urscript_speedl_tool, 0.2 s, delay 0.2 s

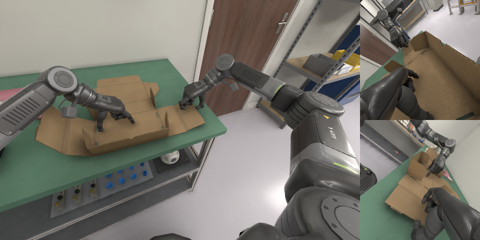R 80 425 473, -12 99 -4, -93 -13 -34, 28, tips 16 17 107, 16 76 107, 6 44 74, -10 40 66, -21 39 59. L -198 429 367, 0 100 1, -91 0 -41, 69, tips 15 11 123, 16 -103 124, 7 -44 74, -10 -40 66, -21 -39 59. Base. Head -32 38. Camera 443, 6 72 69, 100 -8 0

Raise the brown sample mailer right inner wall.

speedl(in_tool([0.005, 0.093, -0.071, -0.32, 0.01, 0.00]), a=5) # right
rq_move(189) # right
set_thumb([0.000, 0.000, 0.000]) # right
set_index([0.000, 0.000, 0.000]) # right
set_middle([0.000, 0.000, 0.000]) # right
set_ring([0.000, 0.000, 0.000]) # right
set_little([0.000, 0.000, 0.000]) # right
speedl(in_tool([0.000, 0.000, 0.000, 0.00, 0.00, 0.00]), a=5) # left
rq_move(110) # left
set_thumb([0.003, -0.007, 0.001]) # left
set_index([0.000, 0.000, 0.000]) # left
set_middle([0.000, 0.000, 0.000]) # left
set_ring([0.000, 0.000, 0.000]) # left
set_little([0.000, 0.000, 0.000]) # left
set_base([0.000, 0.000, 0.00])
set_head([0.00, 0.00])
